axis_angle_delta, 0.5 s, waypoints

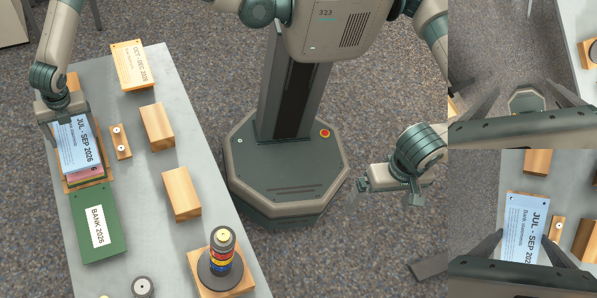R 272 -782 888, 0 0 -100, -23 97 0, 105. L 639 -27 1026, 0 0 -100, 0 -100 0, 128. Base. Camera 1058 -482 1986, -54 10 -84, 12 99 4

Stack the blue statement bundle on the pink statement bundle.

right position: -0.1 0.0 -0.6; gripper: 9.4
left position: 0.0 0.0 0.0; rotation: -0.76 -0.65 -0.01 0.1
base: 0.0 0.0 0.0
